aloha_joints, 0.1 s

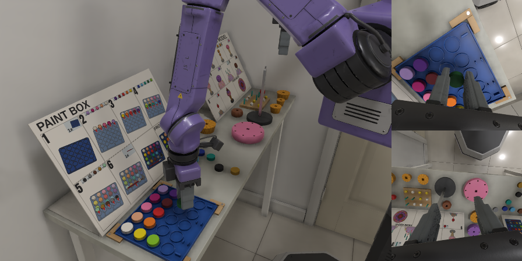R joints 137 43 63 122 -29 -96 67, 384 -126 1089, 0 0 -100, -50 87 0, 60. L joints 136 9 -30 129 70 -19 -24, 311 415 838, 1 -1 -100, -89 45 -1, 27. Torso joints 764. Base. Camera -70 778 1335, 60 -63 -50, -73 -69 0
[2.368, 0.163, -0.530, 2.260, 1.217, -0.336, -0.426, 0.28, 2.396, 0.758, 1.094, 2.134, -0.504, -1.673, 1.167, 0.64, 0.764, 0.000, 0.000, 0.000]

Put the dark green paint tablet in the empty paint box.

[2.314, 0.223, -0.618, 2.151, 1.151, -0.416, -0.441, 0.23, 2.396, 0.755, 1.094, 2.133, -0.503, -1.673, 1.168, 0.64, 0.764, 0.000, 0.000, 0.000]
